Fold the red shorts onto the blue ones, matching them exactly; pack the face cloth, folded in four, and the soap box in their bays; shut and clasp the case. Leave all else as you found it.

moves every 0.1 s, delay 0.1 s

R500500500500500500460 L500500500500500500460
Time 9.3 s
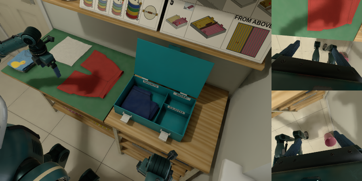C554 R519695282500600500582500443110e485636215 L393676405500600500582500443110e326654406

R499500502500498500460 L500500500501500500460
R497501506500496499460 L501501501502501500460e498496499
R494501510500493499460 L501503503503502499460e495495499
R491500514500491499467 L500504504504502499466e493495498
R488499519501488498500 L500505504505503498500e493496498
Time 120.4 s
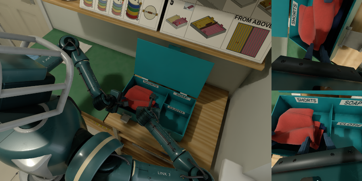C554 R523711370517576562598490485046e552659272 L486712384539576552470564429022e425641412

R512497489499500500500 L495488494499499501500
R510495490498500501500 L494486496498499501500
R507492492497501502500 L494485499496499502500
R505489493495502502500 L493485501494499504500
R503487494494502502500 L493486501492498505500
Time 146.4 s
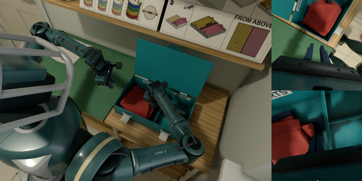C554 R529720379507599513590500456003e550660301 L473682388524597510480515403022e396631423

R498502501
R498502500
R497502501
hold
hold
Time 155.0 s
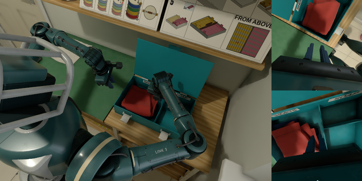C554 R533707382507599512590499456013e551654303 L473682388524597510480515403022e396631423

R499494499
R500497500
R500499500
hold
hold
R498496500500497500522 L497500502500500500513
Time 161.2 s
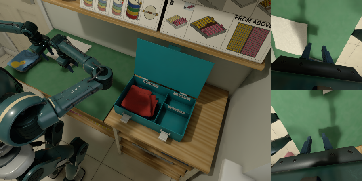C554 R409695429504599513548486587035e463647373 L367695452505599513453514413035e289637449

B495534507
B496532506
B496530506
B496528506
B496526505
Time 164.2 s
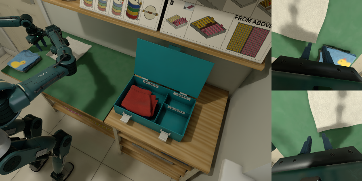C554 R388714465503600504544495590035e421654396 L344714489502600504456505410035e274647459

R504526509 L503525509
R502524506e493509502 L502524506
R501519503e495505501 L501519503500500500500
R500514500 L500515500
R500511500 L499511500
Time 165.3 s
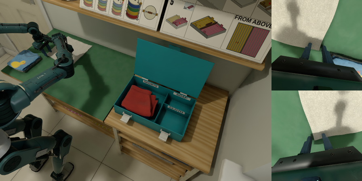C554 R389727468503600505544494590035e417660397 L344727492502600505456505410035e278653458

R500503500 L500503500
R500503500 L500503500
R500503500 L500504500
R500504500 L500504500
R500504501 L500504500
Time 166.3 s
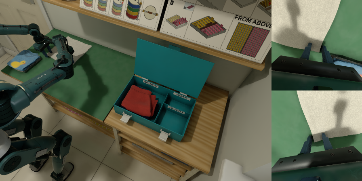C554 R389730468503600505544494590035e416661397 L344730492502600505456505410035e278654458

hold
R500504500
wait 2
R500504500499500501497 L500503500499500500497
hold
L500504499499501500497
R500504499499500500497
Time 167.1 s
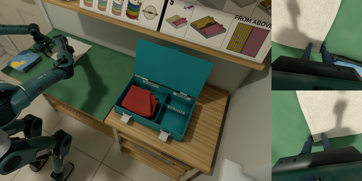C554 R389730468503600505544494589032e416661397 L345730492502600505456506410030e278654458

L500503498499500500497
R499504498499500501497 L500504498
L499504498499500501497
R499504497499500500497 L499504498
L499504498499500501497
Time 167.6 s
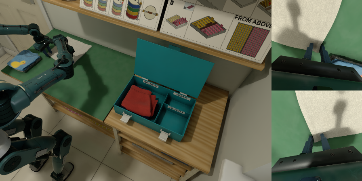C554 R390730468503600506544493589025e416661397 L345730492503600506456506410025e278654458

R499504497498500501497
R499504497498500501500 L499505497499500501497
R499504497498500501497
R499505497 L498504497498501501497
R499505497499500500497
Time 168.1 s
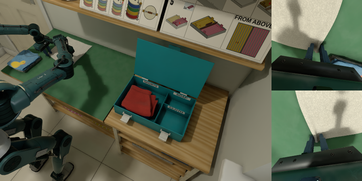C554 R390730468502600506545494589020e416662397 L345730492503600506456507411019e278654458

L499505497498500501497
R499504497498500500497
R499505497498500501500 L498505497499500500497
R499505497498500501497
L498505497498500501497
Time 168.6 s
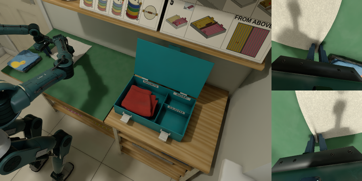C554 R390730469503600507545493589014e416662397 L345730492503600506456507411014e278654458

R498504496498500500497
L498505497499500501497
R499505497498500501497 L498505497499500501500
hold
hold
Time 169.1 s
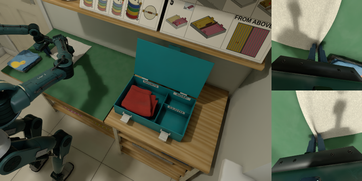C554 R390730469503600506545493589008e416662397 L345730492503600506456507410010e278654458

hold
R499504497
hold
hold
L498504497498500501495
L498504497498500501495
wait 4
R499502497 L499503497
R499499496 L499500496
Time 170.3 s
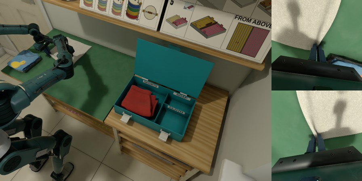C554 R390729468502600506545494589008e416661397 L345729492503600505456506410005e278654458

R500495496 L499496495499501501490
R500491496499500500495 L499492496499501501500
R500488497 L500489497499500501500
R500489498499499500500 L500488498
R500491499 L500490499
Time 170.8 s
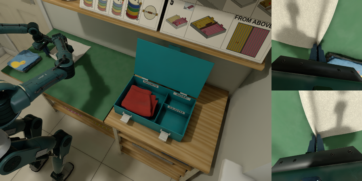C554 R389726467502600505544495589004e418660396 L345726491502600504456504411004e277652458

R500494499 L500493500500500501500
R500497499 L500496500
R500499500
hold
hold
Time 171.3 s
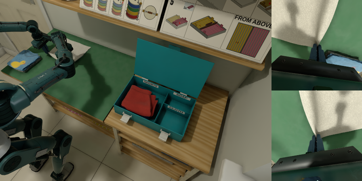C554 R390723466502600504544495590004e419659396 L345723490501600504456504410004e277651458

R501500496 L501501496
R503499493 L502501492
R505499488 L504500488499500500500
R506499485499500501500 L506499485
R509500481 L509499481
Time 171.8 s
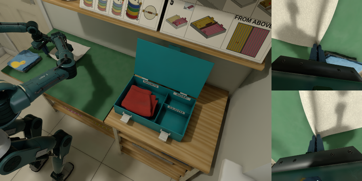C554 R391723463502600504544495590004e423659393 L346723487501600503456503410004e277652458

R510500479 L510499479
R510500477 L509499478499500500500e503497500
R509499477499501501500 L508499477
R508500476498501501500 L508500477498500500500
R506501476498500501500 L506501476
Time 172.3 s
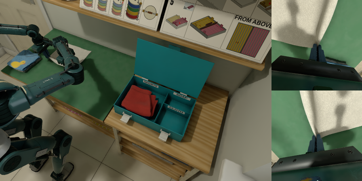C554 R396722452501600503545497589004e434659384 L351722475501600503456503410004e279651458

R505500475498500501500 L506501476498500501500
R504499475498500501500e514497485 L505501476498500501500
R503500476 L503501475
R501501476498500500500 L500500475
R498502475 L497500475499500500500
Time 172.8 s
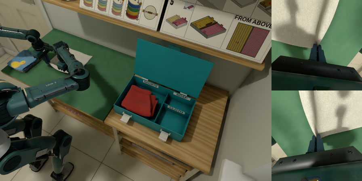C554 R398722439500600501545499589004e441659376 L353723462500600500456500410004e280652458

R496501476 L496501476
R495501477 L495502476
R495501478 L494501476e498498500
R494501478 L493501476
R492501477 L492501477
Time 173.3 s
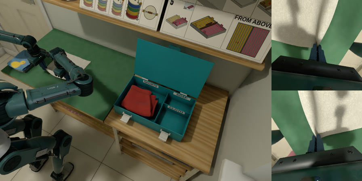C554 R396723426500600500545500589004e445659369 L351723450500600500456500410004e278652458

R491501477 L491502477
R490501478 L490502477499500501500
R490501479 L490502478
R491501479 L490501479
R492502480 L491501480
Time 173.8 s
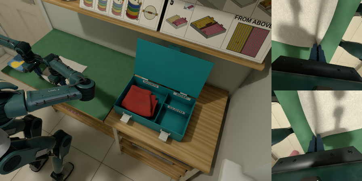C554 R391723415500600500545500589004e447661364 L346724438500600499456499410004e275654458

R493502483 L492502483
R495501488 L494502487
R497501491 L495501491
R498501495 L497500495
L499500498
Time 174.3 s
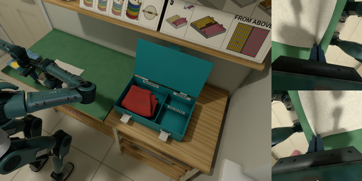C554 R388724407500600500545500589004e448662362 L343725430500600499456499410004e274655457

hold
hold
R500499500
R501497502501500500500 L501497502501500500500
R501494504 L502493503502500499500
R502490506502499499500e502492503 L502489505503500498500
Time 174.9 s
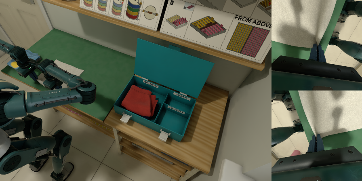C554 R389723408500600501545499589004e448661362 L343724431500600500456500410004e274654458

R502486507503499498500 L502486506503500498500e500489502
R503483509504500498500 L504483509503500499500
R504482512503500499500 L505481511503500499500
R506483514 L507483513501500500500
R507485515499500501500 L507485515
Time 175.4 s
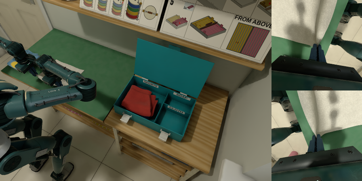C554 R390715413502600506544494590004e449657365 L345715435503600505456506410004e274648459

R508487516497500501500 L508487516498500501500
R508489518497500501500 L508488517497500501500
R508492519497500502500 L508491519497500502500
R509495519497500502500 L509494520496500502500
R510495519496500502500 L510495520496500502500
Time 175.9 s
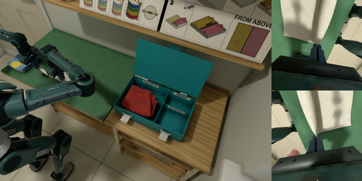C554 R394710422500600501544500590004e447654369 L349709444500600501456501410004e276646459

R509495519496499502500 L510496519496500502500
R510498519496500502500 L510498519496500502500
R510501519496500502500 L510501519496500502500
R510504519496500502500 L510504520496500502500
R510505519496500502500e491498513 L509505519496500502500
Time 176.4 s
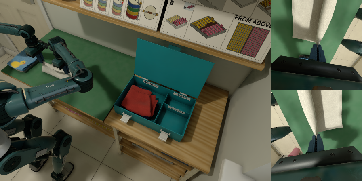C554 R399708432496600493544508590004e444654375 L354709455496600493456492411004e282646459

R509506519496500502500 L509507518496500502500
R509507519496500502500 L509508517496500502500
R508511517496500502500 L508510517496500502500
R508513515496500502500 L507511516496500502500
R507515514496500502500 L507514514496500502500
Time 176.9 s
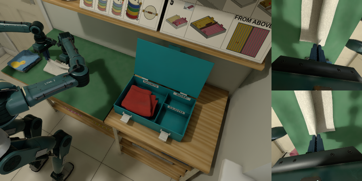C554 R404712441492599486543516589004e439654380 L358712463493599486456484411004e289648458

R507516515496500502500 L507515514497500502500
R506517514497500501500 L505517512497500502500
R505518511497500501500 L504518510497500502500
R504518508 L503517508498500501500
R503516506 L502516505
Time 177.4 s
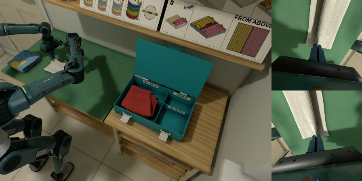C554 R407722449489597479543524587004e430659388 L362721470489597479457476413004e300654454

R502512504 L501513504
R501509502 L501509502
R500505501 L501505501
hold
hold
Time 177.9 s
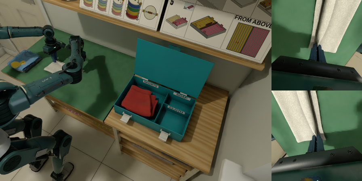C554 R408727450489597479543523587004e428660389 L362726472489597479457476413004e301657453

hold
R500500500499500500518 L500500501499500500518
L500500502
R499501501 L500501503
R500501501
R500501501 L501501501
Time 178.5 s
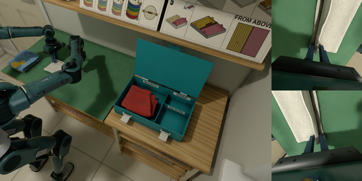C554 R408727450489597478543524587022e427660390 L362727473489597478457476413022e302657453

hold
hold
hold
R501500501 L500500502
R502500503501500499500 L501500504501500500500
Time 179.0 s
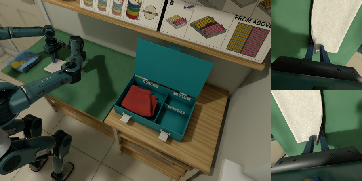C554 R408727451489597478543524587022e427660390 L362727473489597478457476413022e302657453

R502499505502500499500 L503499505502500499500
R503499507503500499500 L504499506503500499500
R504500509504501498500 L504499508504500498500
R505500510504501497500 L505500510504500498500e502495501
R505499510505500497500e500496502 L505500511505500498500
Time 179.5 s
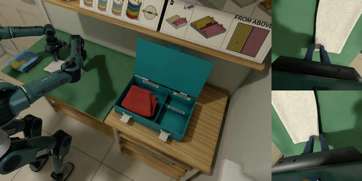C554 R410727455492598484544518588022e426660391 L364727477492598484456482412022e304656453

R505499511505500498500e501495501 L505499510505500498500
R506497511506500497500 L506497510506500497500
R504496509506500497500 L505496509506500496500
R503492505505500497500 L503492506505500497500
R501490501504500498500 L500490501504500498500
